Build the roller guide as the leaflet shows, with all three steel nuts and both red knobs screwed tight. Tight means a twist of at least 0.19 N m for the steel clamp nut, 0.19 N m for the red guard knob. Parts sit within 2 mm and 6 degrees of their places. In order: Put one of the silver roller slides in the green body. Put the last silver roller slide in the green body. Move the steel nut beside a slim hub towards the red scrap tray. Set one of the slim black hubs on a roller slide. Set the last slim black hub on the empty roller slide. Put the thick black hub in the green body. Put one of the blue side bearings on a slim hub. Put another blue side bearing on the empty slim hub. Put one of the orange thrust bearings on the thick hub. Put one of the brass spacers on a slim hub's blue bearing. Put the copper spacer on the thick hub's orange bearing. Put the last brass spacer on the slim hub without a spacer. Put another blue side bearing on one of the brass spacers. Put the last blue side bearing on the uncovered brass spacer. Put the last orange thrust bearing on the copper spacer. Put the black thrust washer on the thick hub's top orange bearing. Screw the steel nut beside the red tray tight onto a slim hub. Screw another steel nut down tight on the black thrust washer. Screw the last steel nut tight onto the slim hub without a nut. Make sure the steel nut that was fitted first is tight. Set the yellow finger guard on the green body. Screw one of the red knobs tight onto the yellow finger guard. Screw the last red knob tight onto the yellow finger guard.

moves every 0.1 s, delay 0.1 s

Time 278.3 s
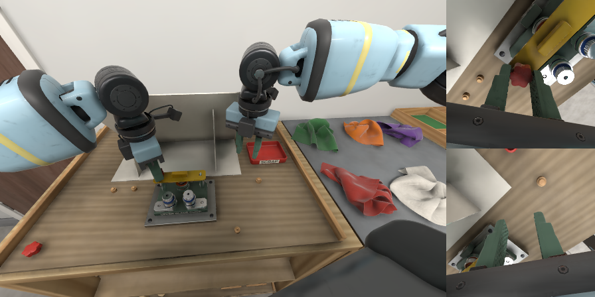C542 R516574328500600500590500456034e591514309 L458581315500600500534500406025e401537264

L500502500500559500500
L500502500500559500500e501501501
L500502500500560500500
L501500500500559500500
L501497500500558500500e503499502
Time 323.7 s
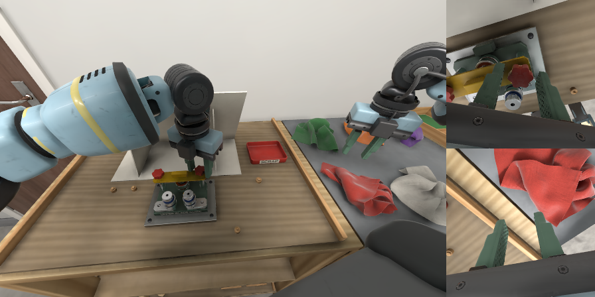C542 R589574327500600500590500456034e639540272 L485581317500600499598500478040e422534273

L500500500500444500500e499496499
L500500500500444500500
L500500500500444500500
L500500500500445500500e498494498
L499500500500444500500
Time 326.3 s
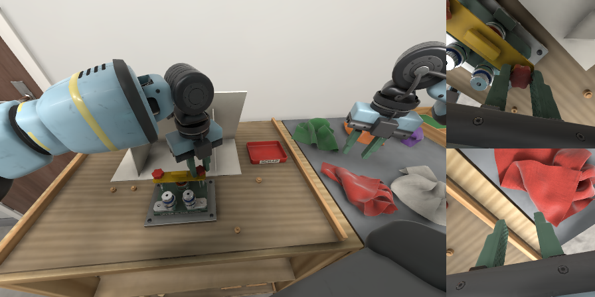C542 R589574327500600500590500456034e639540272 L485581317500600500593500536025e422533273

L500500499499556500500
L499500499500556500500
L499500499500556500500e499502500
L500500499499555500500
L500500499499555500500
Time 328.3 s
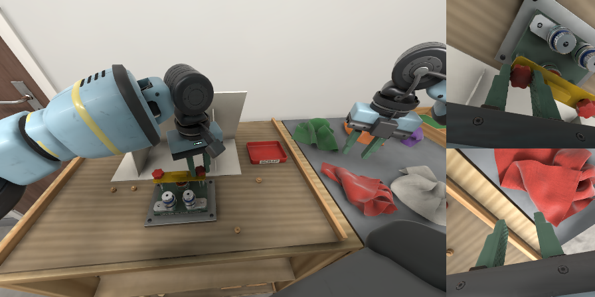C542 R589574327500600500590500456034e639540272 L485581317500600500407500463027e422537273

hold
hold
L500500500500496500500
L500499500500477500500
L500499500500456500500
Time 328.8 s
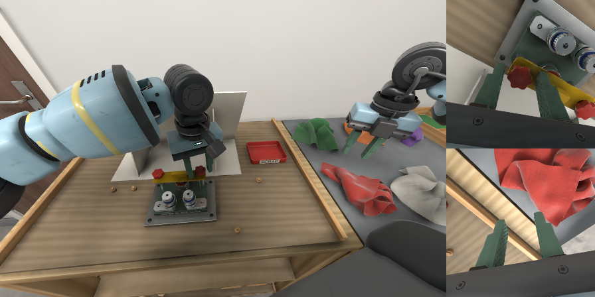C542 R589574327500600500590500456034e639540272 L485581317500600500410500457039e422537273

L500500500500446500500
L500501500499444500500e501496500
L500500500499444500500
L500500500500444500500
L500500500500444500500
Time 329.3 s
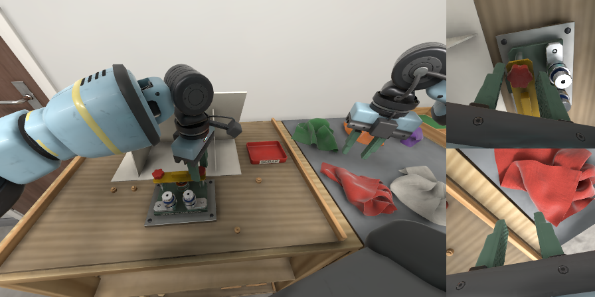C542 R589574327500600500590500456034e639540273 L485581317500600500489500401039e422536274

L500499500500445500500e500497500
L500500500500445500500
L500500500500444500500e499495499
L500500500500445500500
L500500500500444500500
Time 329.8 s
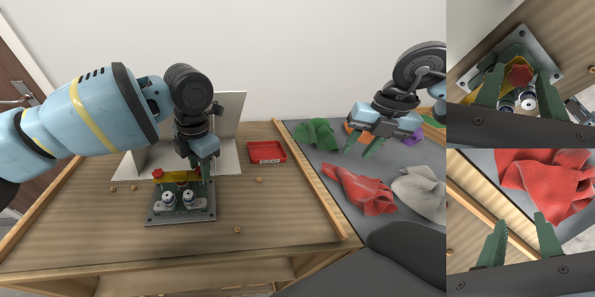C542 R589574327500600500590500456034e639540273 L485581317500600500581500441039e422534273

L500501500499444500500e501496500
L500500500499445500500
L500499500500445500500
L500500500500444500500
L500500500500444500500e499496499
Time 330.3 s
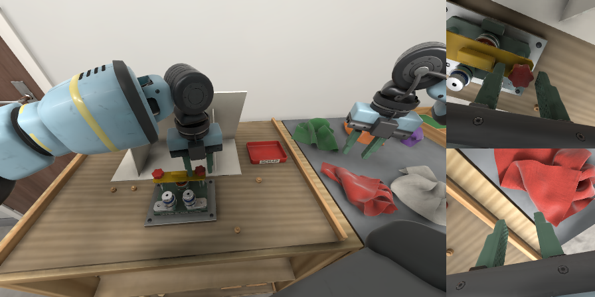C542 R589574327500600500590500456034e639540273 L485581317500600500591500541039e422533273

L500501500500444500500
L500500500500444500500e501494500
L500500500500444500500
L500499500500445500500
L500500500500449500500e499494499
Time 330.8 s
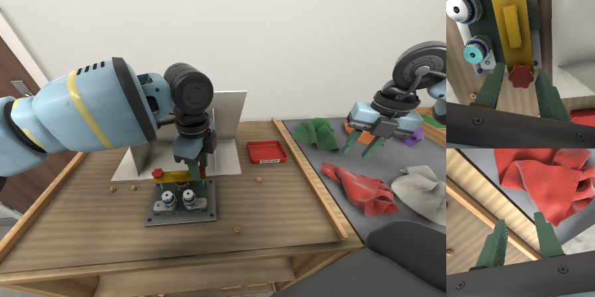C542 R589574327500600500590500456034e639540272 L485580317500600500508500600039e422530273

L499500501500468500500
hold
L500500500
hold
L500500500500500500460
hold
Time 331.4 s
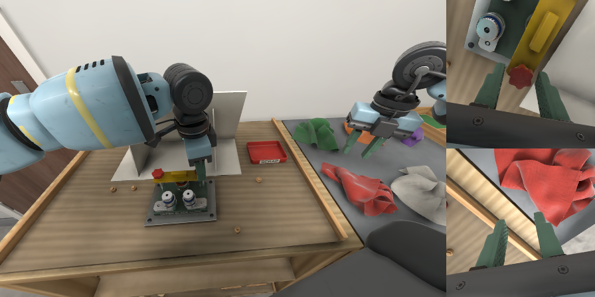C542 R589574327500600500590500456034e639540273 L485580317500600500470500595039e422529272

hold
hold
L500500500500504500500
L500500500500523500500
L500500500500544500500
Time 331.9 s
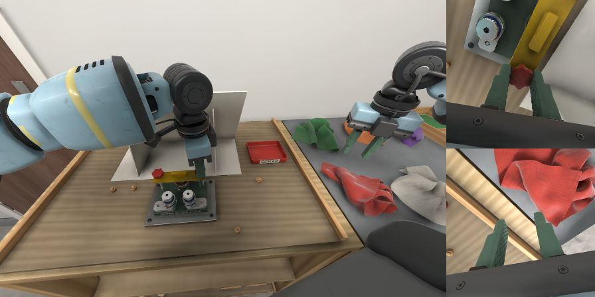C542 R589574327500600500590500456034e639540272 L485580317500600500476500597025e422530272

L500500500500554500500e501503501
L501501500500555500500
L501501500500556500500
L501501499500556500500
L501501499500555500500e500501500
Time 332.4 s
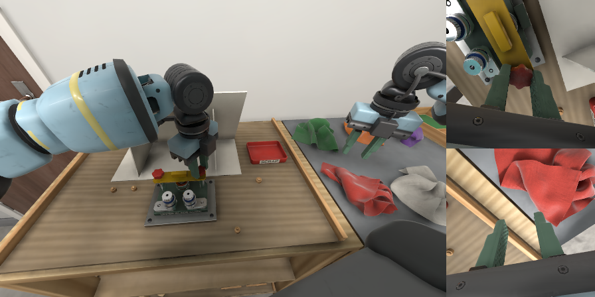C542 R589574327500600500590500456034e639540273 L485581317500600500570500571025e422533273

L501500499500555500500
L500501499500556500500
L500501499500556499500
L500501499500556499500e498503500
L500501499500556500500
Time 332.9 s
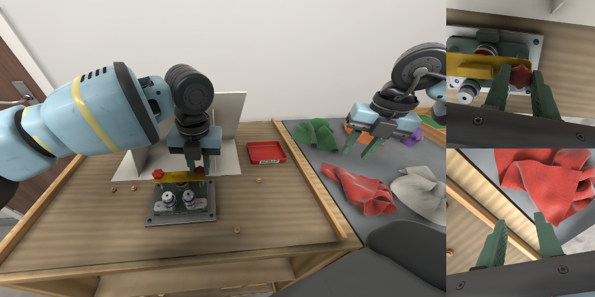C542 R589574327500600500590500456034e639541273 L485581317500600500597500475025e422534273

L500501499500556500500
L500501499499555500500
L500501499500555500500e500500500
L500501499500555500500
L500501499500556500500
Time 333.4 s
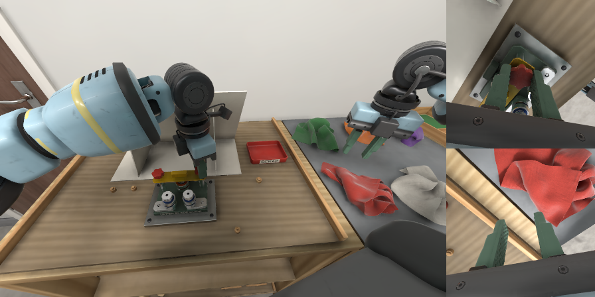C542 R589574327500600500590500456034e639540272 L485581317500600500526500404025e422536273

L500501499500556500500
L500501499500556500500e501501501
L500501499500556500500
L499501499500556500500
L499501500500552500500e500500500
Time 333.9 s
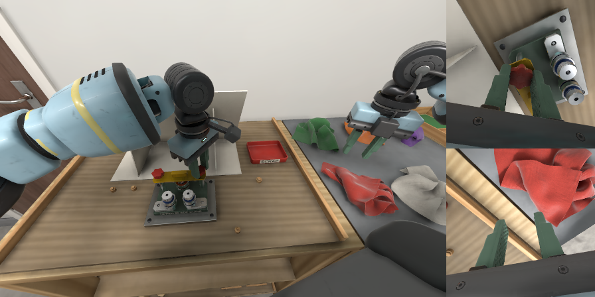C542 R589574327500600500590500456034e639540272 L485580317500600500429500429025e422537274

L499501500500532500500
hold
L500501500500502500500
hold
hold
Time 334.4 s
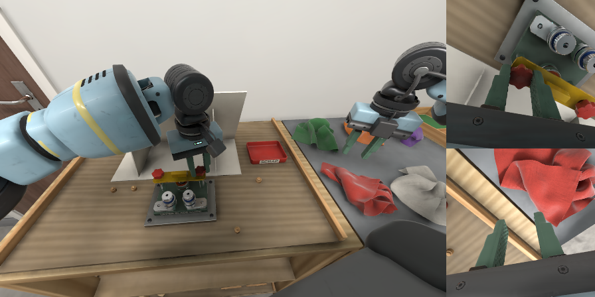C542 R589574327500600500590500456034e639540273 L485581317500600500407500462025e422537274

L499501500500499500514
hold
hold
hold
L501499500500496500500
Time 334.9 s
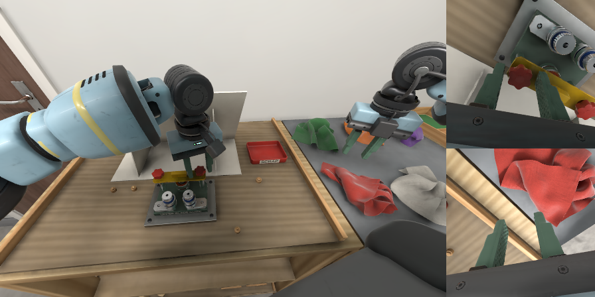C542 R589574327500600500590500456034e639540272 L485581317500600500408500462039e422537274

L501499500500477500500
L500500500500456500500
L499500500500446500500
L500500500500444500500e500497500
L500500500500444500500
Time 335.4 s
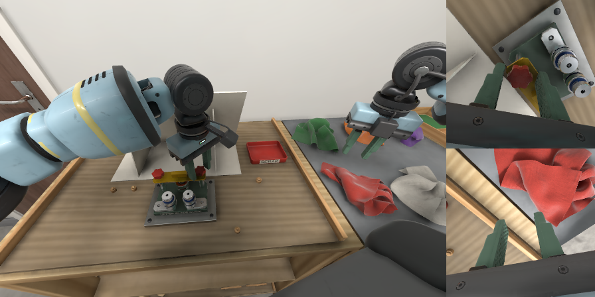C542 R589574327500600500590500456034e639540273 L485581317500600500450500414039e422537274

L500500500500444500500
L501500500500445500500e501496500
L501500500500445500500
L500499500500444500500
L499500499499444500500e500498500
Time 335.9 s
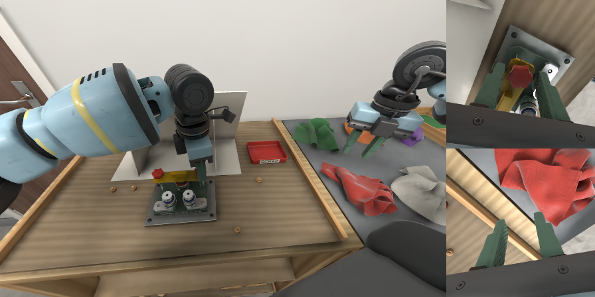C542 R589574327500600500590500456034e639540273 L485581317500600500550500414039e422536273

L499500500499444500500
L500500500500445500500e499495499
L500501499500445500500
L500500500500445500500
L500500500500445500500e501495500
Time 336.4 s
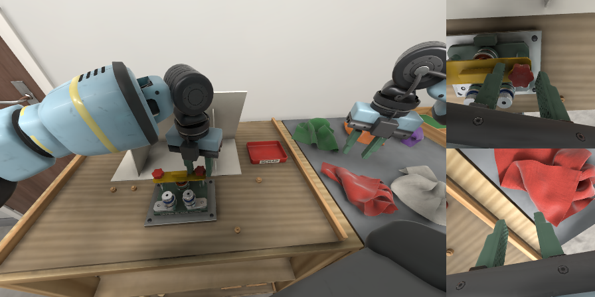C542 R589574327500600500590500456034e639540273 L485581317500600500600500501039e422534273

L501500500500444500500
L500500500500444500500
L500501500500445500500e501495500
L500500500500445500500
L500499500500445500500
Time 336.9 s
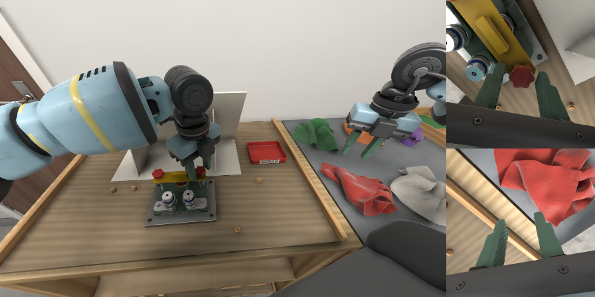C542 R589574327500600500590500456034e639540272 L485581317500600500549500587039e422531273

L500499500500444500500
L500500500500448500500e499493499
L500500500500467500500
hold
hold
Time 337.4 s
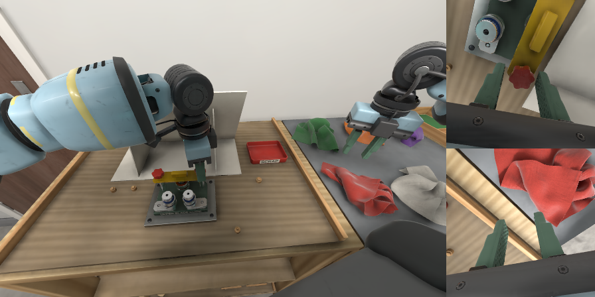C542 R589574327500600500590500456034e639540272 L485581317500600500470500595039e422529272

L500500500500500500500
hold
hold
L500500500500500500460
hold
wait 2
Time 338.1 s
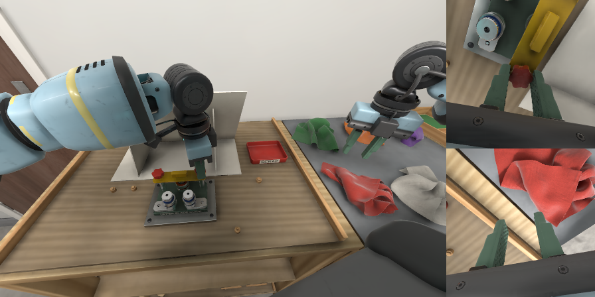C542 R589574327500600500590500456034e639540272 L485581317500600500470500595026e422529272

L500500499500504500500
L500501499500524500500
L500501499500545500500
L500501499500555500500
L501500499500556500500e501503501
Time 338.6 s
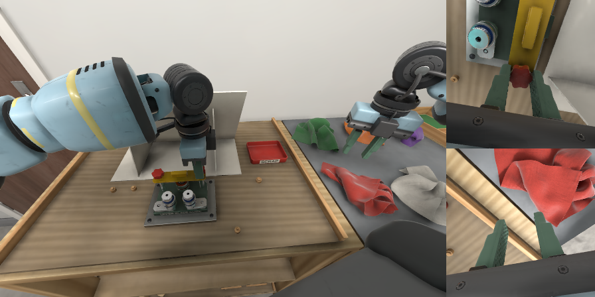C542 R589574327500600500590500456034e639540272 L485581317500600500514500599025e422531273

L500500499500556500500
L500500499500556500500
L500500499500557500500e501503501
L500500499500557500500
L500500499500556500500
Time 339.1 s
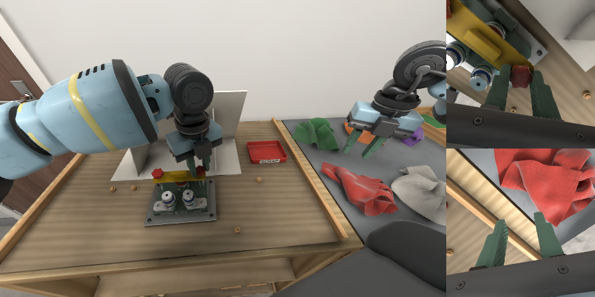C542 R589574327500600500590500456034e639540272 L485581317500600500593500537025e422533273

L500500499500556500500e501502501
L500500499500556500500
L500501499500557500500
L500501499500557500500
L500501499500556500500e500500500
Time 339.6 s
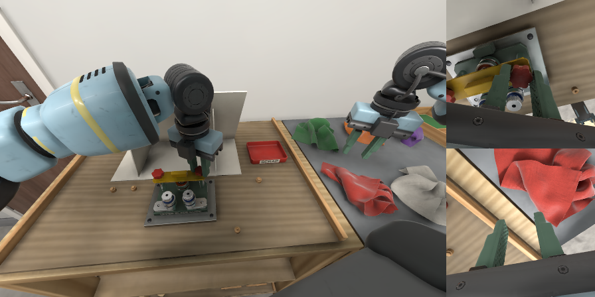C542 R589574327500600500590500456034e639540272 L485581317500600500578500438025e422536273

L500501499500556500500
L500501499500556500500
L500501499500556500500
L500501500500556500500e500500500
L500501500500555500500
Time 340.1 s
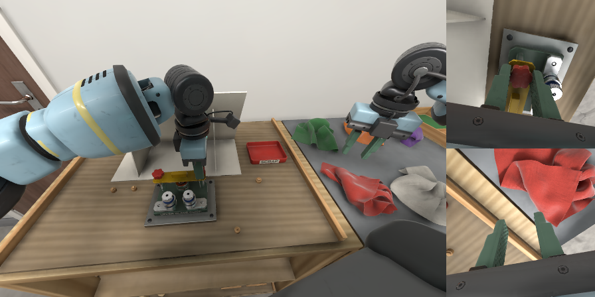C542 R589574327500600500590500456034e639540272 L485581317500600500484500401025e422536273

L500501500500555500500
L500501500500556500500
L500501500500552500500
L500501500500532500500
L500501500500512500500e500497500
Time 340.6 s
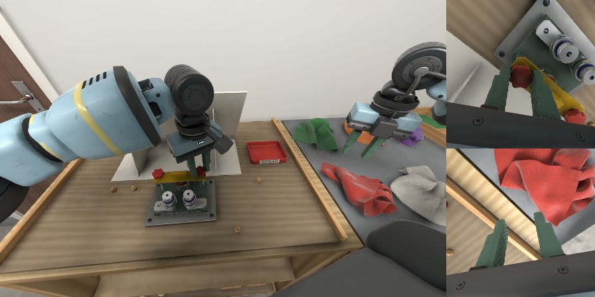C542 R589574327500600500590500456034e639540273 L485581317500600500409500458025e423538274

hold
hold
L500501500500500500515
hold
hold
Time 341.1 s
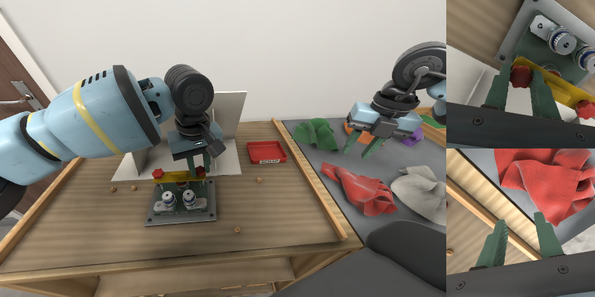C542 R589574327500600500590500456034e639540273 L485581317500600500407500463035e422537274

hold
L500499500500496500500
L500499500500476500500
L500500500500455500500
L500500499500446500500e500498500
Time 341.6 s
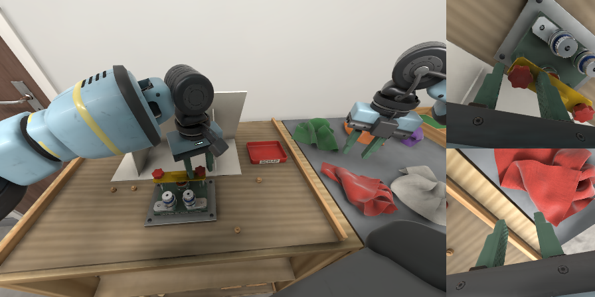C542 R589574327500600500590500456034e639540273 L485581317500600500420500441040e422537274

L500500499500445500500
L500500500500444500500
L500500501500445500500e499497499
L500500500500444500500
L500500500500444500500
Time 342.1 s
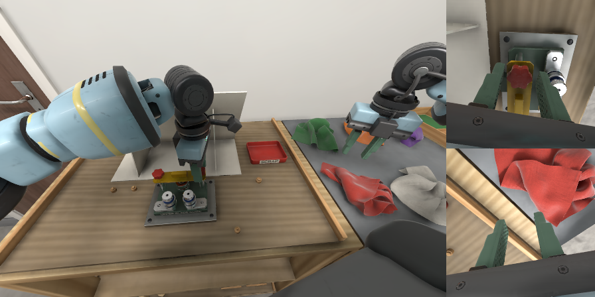C542 R589574327500600500590500456034e639540272 L485581317500600500510500401040e422536273

L500500500499445500500e501496500
L500500500499444500500
L500500500500444500500
L500500500500444500500e500498500
L500500500500445500500
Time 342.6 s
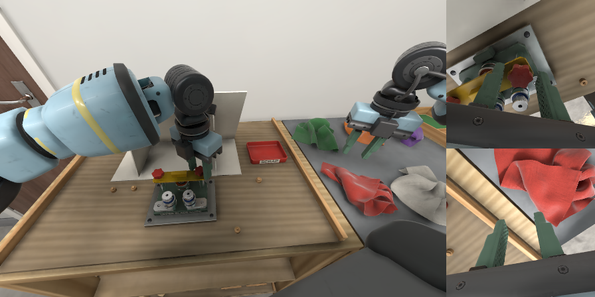C542 R589574327500600500590500456034e639540272 L485581317500600500592500460040e422535273

L500500500500445500500e499495499
L500500500500445500500
L500499500500444500500
L500500500500445500500e499497499
L500500500500445500500
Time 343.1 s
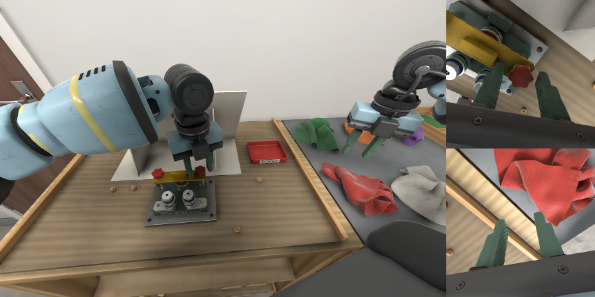C542 R589574327500600500590500456034e639540272 L485581317500600500581500559040e422533273

L500500500500444500500e500493499
L501500500500444500500
L500500501500445500500
L500501500500448500500
L500500500500467500500
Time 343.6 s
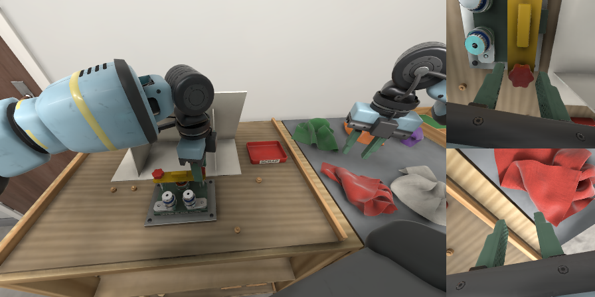C542 R589574327500600500590500456034e639540273 L485581317500600500489500599040e422531273

hold
hold
hold
L500500500500500500460
hold
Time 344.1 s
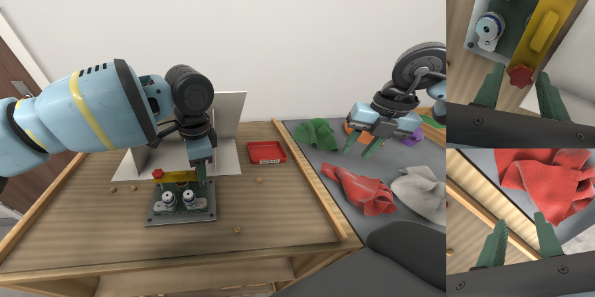C542 R589574327500600500590500456034e639540272 L485581317500600500470500595035e422531273

hold
hold
L500500499500513500500e500499500
L500500499500535500500
L500500499500550500500e499502500
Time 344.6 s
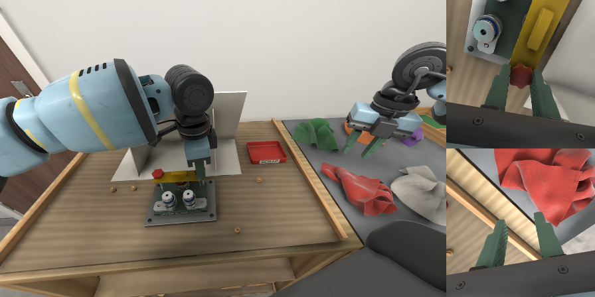C542 R589574327500600500590500456034e639540272 L485581317500600500494500600025e422531273

L500500499500555500500
L500500499500555500500
L500500499500555500500e499504500
L500500499500556500500
L499500499500556500500
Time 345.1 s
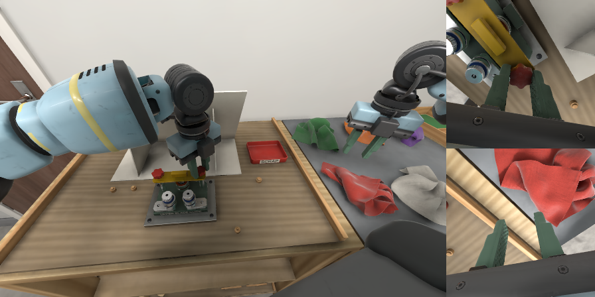C542 R589574327500600500590500456034e639540272 L485581317500600500583500555025e422533273

L499500499500556500500e499502500
L500500500500556500500
L500500500500555500500
L500500500500556500500e500501500
L500500500500555500500
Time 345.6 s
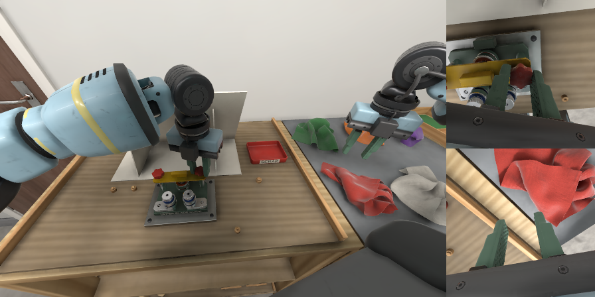C542 R589574327500600500590500456034e639540272 L485581317500600500589500455025e422535273

L500500499500555500500
L500500499500556500500
L501501499500556500500e501503501
L501501500500556500500
L501500500500556500500e502501501
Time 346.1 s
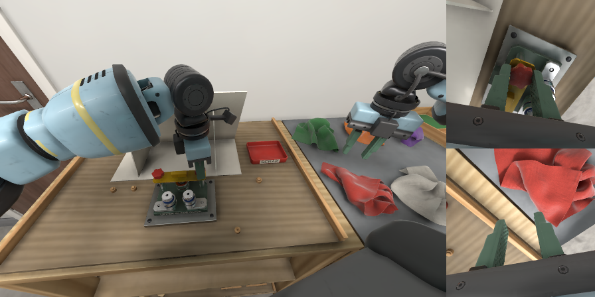C542 R589574327500600500590500456034e639540272 L485581317500600500506500400025e422536273

L501500499500556500500
L501500499500556500500
L500500499500556500500e501501501
L500500499500555500500
L500500499500543500500
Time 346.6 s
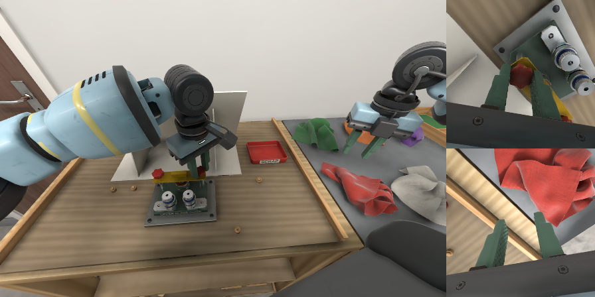C542 R589574327500600500590500456034e639540272 L485581317500600500416500446025e422537273

L500500499500521500500
hold
hold
L500500499500500500514
hold
